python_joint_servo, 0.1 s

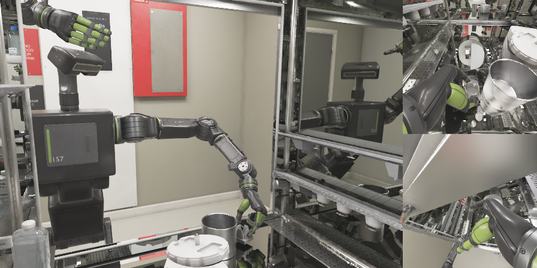R joints 151 29 -81 100 -69 54 -52, 290 105 1496, -5 95 -32, 99 -1 -17, 96, tips 15 -12 123, 21 106 124, 4 106 125, -13 107 122, -28 104 102. L joints 108 96 -132 90 135 -27 -11, 424 492 894, 16 -57 -81, -96 -30 2, 23, tips 15 -20 125, 15 -72 126, 7 -44 68, -10 -40 60, -21 -40 55. Torso joints 430. Camera 1166 13 1359, -90 40 -17, 40 91 0
right.servo_j([2.630, 0.499, -1.411, 1.737, -1.196, 0.942, -0.899])
right.gripper.move(0.096)
right.move_thumb(0.015, -0.012, 0.123)
right.move_index(0.021, 0.106, 0.124)
right.move_middle(0.004, 0.106, 0.125)
right.move_ring(-0.013, 0.107, 0.122)
right.move_little(-0.028, 0.104, 0.102)
left.servo_j([1.879, 1.680, -2.309, 1.566, 2.362, -0.479, -0.191])
left.gripper.move(0.023)
left.move_thumb(0.015, -0.020, 0.125)
left.move_index(0.015, -0.072, 0.126)
left.move_middle(0.007, -0.044, 0.068)
left.move_ring(-0.010, -0.040, 0.060)
left.move_little(-0.021, -0.040, 0.055)
torso.move(0.430)

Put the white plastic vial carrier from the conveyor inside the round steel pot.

left.servo_j([1.835, 1.718, -2.138, 1.620, 2.108, -0.573, 0.042])
left.gripper.move(0.008)
left.move_thumb(0.016, -0.033, 0.123)
left.move_index(0.016, -0.060, 0.123)
left.move_middle(0.007, -0.044, 0.066)
left.move_ring(-0.010, -0.040, 0.058)
left.move_little(-0.021, -0.040, 0.054)
